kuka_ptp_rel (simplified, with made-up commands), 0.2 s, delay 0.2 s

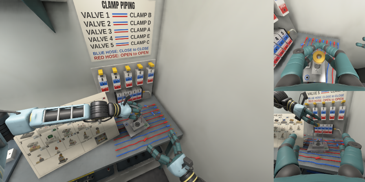R joints -38 37 -22 134 12 10 90, 357 -65 1011, 77 64 7, 64 -77 0, 112, tips 19 -66 131, 19 66 131, -19 66 131, -19 -66 131. L joints 74 63 -90 128 -135 28 -53, 492 63 1055, 57 -65 -50, -75 -66 0, 0, tips 19 5 130, 19 -5 130, -19 -23 131, -19 21 130. Torso joints 759. Base. Camera 137 14 1472, 77 12 -62, 16 -99 0

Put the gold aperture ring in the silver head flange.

L: PTP_REL {A1 0.03, A2 -0.33, A3 -0.65, A4 -1.24, A5 0.94, A6 -1.20, A7 -1.47}
L: GRIP(0.1)
